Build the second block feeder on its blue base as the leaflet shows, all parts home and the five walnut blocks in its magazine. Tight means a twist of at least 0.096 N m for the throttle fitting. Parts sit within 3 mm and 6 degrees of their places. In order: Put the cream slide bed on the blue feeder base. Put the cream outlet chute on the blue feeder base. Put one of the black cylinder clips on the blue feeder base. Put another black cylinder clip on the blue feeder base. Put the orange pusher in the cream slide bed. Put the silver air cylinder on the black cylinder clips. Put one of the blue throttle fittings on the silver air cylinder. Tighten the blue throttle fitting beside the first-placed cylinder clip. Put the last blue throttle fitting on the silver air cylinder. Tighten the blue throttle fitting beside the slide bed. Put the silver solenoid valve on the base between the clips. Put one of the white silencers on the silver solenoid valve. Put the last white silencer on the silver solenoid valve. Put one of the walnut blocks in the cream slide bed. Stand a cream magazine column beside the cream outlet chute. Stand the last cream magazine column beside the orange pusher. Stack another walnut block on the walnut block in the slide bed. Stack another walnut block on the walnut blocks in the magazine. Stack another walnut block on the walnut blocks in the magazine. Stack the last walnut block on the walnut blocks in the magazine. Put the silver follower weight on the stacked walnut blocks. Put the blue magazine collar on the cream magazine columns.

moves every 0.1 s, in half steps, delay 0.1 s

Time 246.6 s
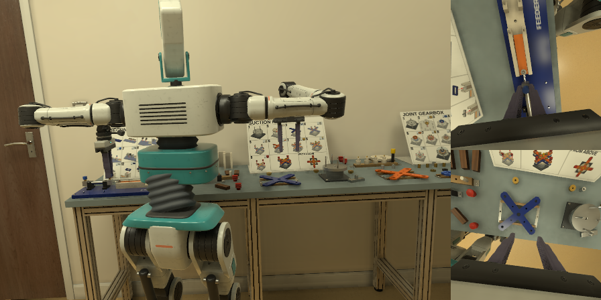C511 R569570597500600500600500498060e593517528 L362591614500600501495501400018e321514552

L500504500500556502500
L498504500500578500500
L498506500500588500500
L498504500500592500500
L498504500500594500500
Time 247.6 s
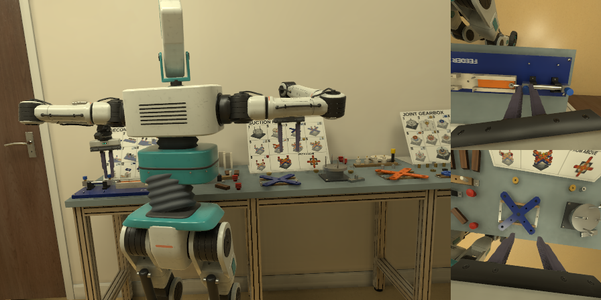C511 R569570597500600500600500498060e593517528 L363591614501600500400501499018e321510553

L498506500500592500500
L498504500500592500500
L500504500500592500500
L500504500500592500500
L500504500500594500500
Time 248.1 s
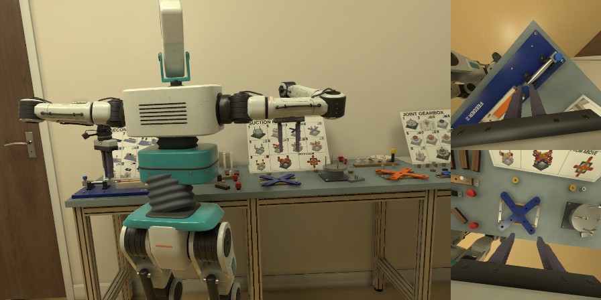C511 R569570597500600500600500498060e593517528 L363591614500600500435500576018e321508554

L500504500500592500500
L500504500500592500500
L500504500500592500500
L500504500500592500500
L500504500500592500500
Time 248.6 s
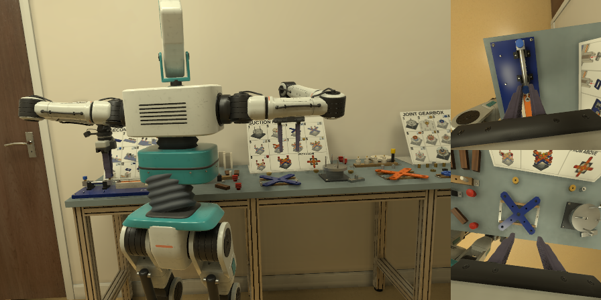C511 R569570597500600500600500498060e593517528 L363591614500600500517500599018e321507554

L500504500500592500500
L500506500500592500500
L500504500500594500500
L500504500500594500500
L500504500500592500500
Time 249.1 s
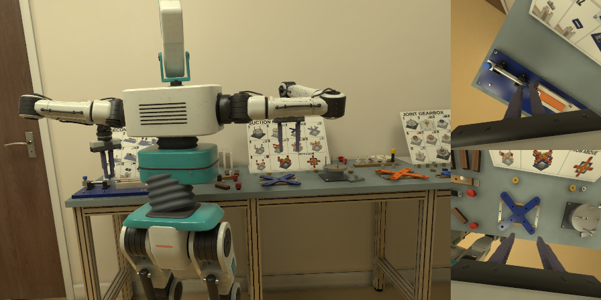C511 R569570597500600500600500498060e593517528 L363591614500600500587501549018e321505554

L500504500500590500500
L500504500500578500500
L500504500500562500500
L500504500500538500500
hold
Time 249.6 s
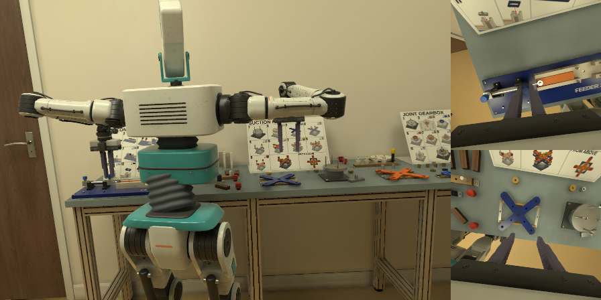C511 R569570597500600500600500498060e593517528 L363591614499600500598501481018e321504555

hold
L498500498
L498496498
hold
hold
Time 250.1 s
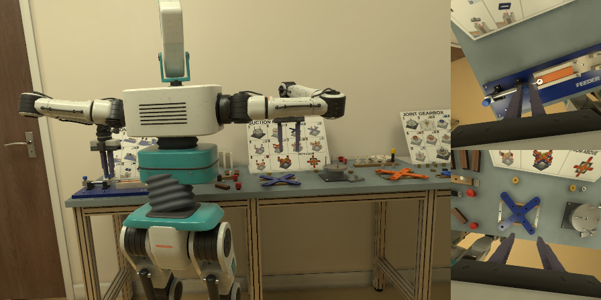C511 R569570597500600500600500498060e593517528 L363591614500600500598500479018e322504554

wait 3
L498498500500500500515
L498500500500496500511
L498500498500478500500
L500500498500454500500
L500500500500428500500e498508500
L500500502500406500500
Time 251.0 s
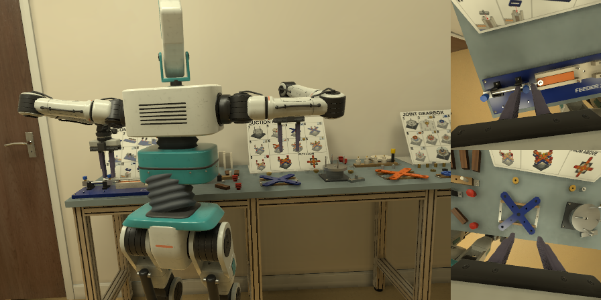C511 R569570597500600500600500498060e593517528 L362591613499600500600501504029e321504554

L500500502500398500500
L500502500500396500500
L502500500500396500500e500504498
L502500500500396498500
L500500500500396498500
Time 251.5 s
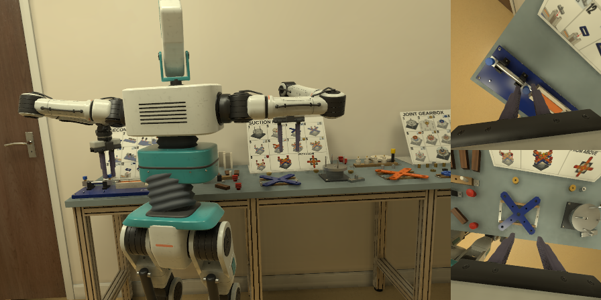C511 R569570597500600500600500498060e593518528 L363591614500600499553501585029e321505554

L500498500500396500500
L500500500500396500500e498504500
L500500500500396500500
L500500500500396500500
L500500500500396500500
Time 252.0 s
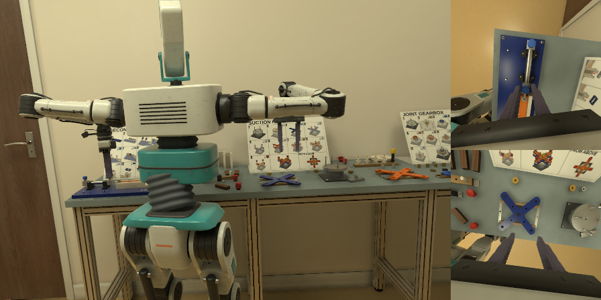C511 R569570597500600500600500498060e593517528 L363591614501600500457501590029e321504555

L500500500500396500500e500506498
L500500500500396500500
L500500500500396500500
L500500500500396500500
L500500500500396502500e500504498
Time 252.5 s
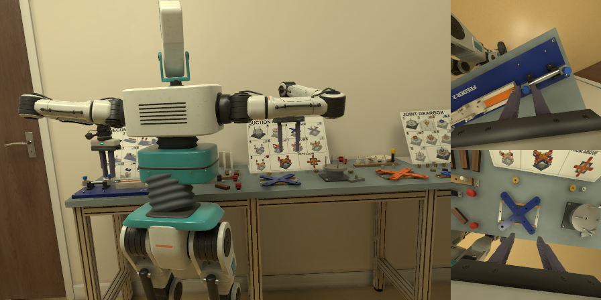C511 R569570597500600500600500498060e593517528 L363591614501600500401501513029e321505554

Re500502500 L500500500500396500500
L500500500500394500500e498504498
L500500500500394500500
L500502500500396500500
L500500500500396500500
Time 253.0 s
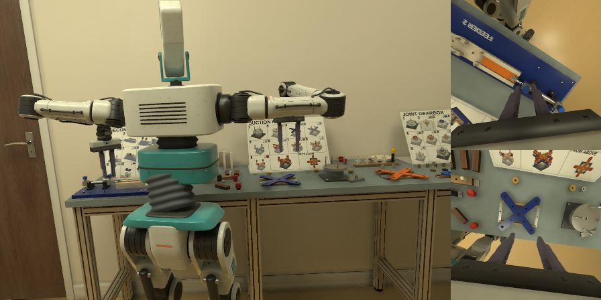C511 R569570597500600500600500498060e593517528 L362591614500600501436501423029e321505554

L500500500500396500500e500506500
L500500500500400500500
L500500500500418500500
L500500498498442500500
L500500500500470500500
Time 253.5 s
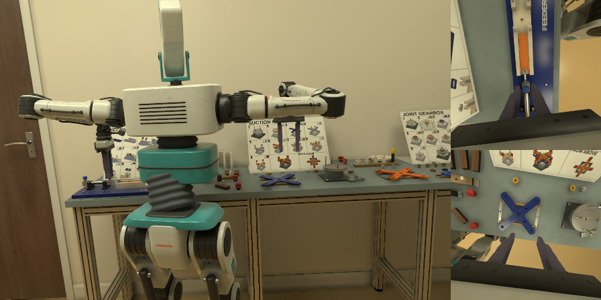C511 R569570597500600500600500498060e593517528 L362591614500600501518501402029e321505554

L500500502500490500500
L500500500
hold
L500500500500502500471
hold
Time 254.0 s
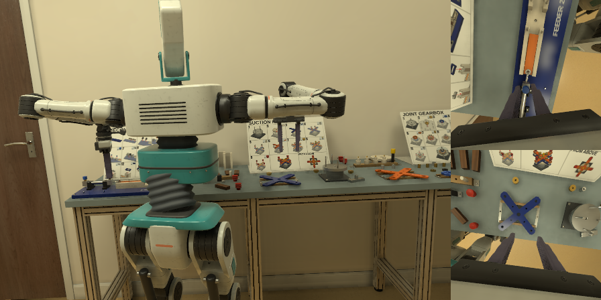C511 R569570597500600500600500498060e593517528 L362591614500600500527500404029e321505554

hold
hold
hold
hold
hold
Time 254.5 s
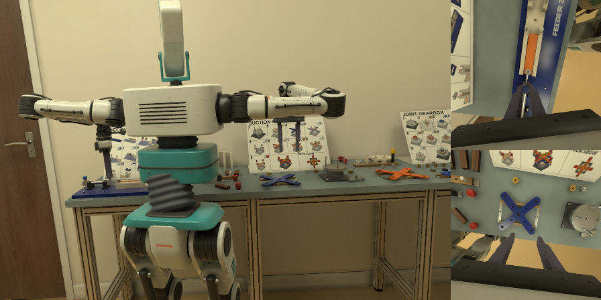C511 R569570597500600500600500498060e593517528 L362591614500600500526500404018e321505554

hold
L500500500500516500500
L500500500500536500500
L500500500500564500500e500504498
L500500500500588500500
L500500500500596500500
